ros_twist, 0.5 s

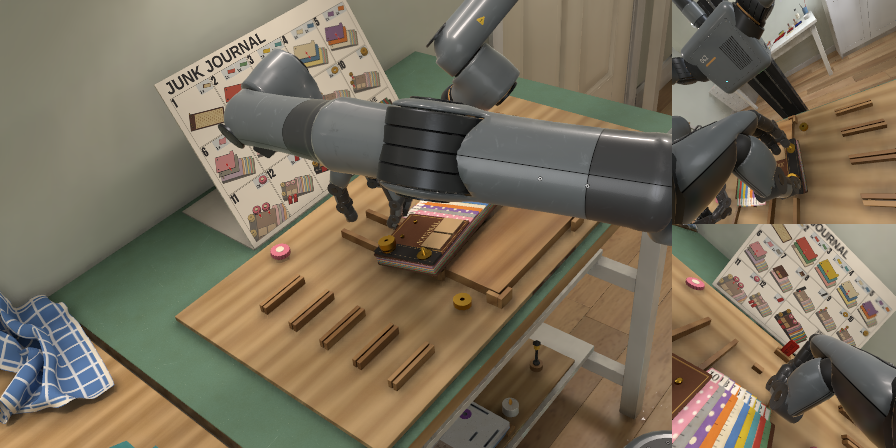R 580 -59 856, 7 -1 -100, 99 -14 7, 0, tips 35 45 86, 23 36 119, 6 43 75, -13 40 67. L 546 154 929, -3 1 -100, 97 25 -3, 44, tips 17 -16 123, 26 -77 125, 6 -77 125, -13 -40 67. Base. Camera 58 866 1581, 49 -63 -61, -84 -52 -14

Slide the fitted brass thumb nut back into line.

right_twist: {linear: {x: 0.000, y: 0.000, z: 0.000}, angular: {x: 0.00, y: 0.00, z: 0.00}}
right_gripper: {position: 0.000}
right_thumb: {thumb_x: 0.000, thumb_y: 0.000, thumb_z: 0.000}
right_index: {index_x: 0.000, index_y: 0.000, index_z: 0.000}
right_middle: {middle_x: 0.000, middle_y: 0.000, middle_z: 0.000}
right_ring: {ring_x: 0.000, ring_y: 0.000, ring_z: 0.000}
left_twist: {linear: {x: 0.007, y: -0.031, z: -0.015}, angular: {x: 0.05, y: 0.19, z: 0.66}}
left_gripper: {position: 0.045}
left_thumb: {thumb_x: 0.000, thumb_y: 0.000, thumb_z: 0.000}
left_index: {index_x: 0.000, index_y: 0.000, index_z: 0.000}
left_middle: {middle_x: 0.000, middle_y: 0.000, middle_z: 0.000}
left_ring: {ring_x: 0.000, ring_y: 0.000, ring_z: 0.000}
cmd_vel: {linear: {x: 0.000, y: 0.000}, angular: {z: 0.000}}
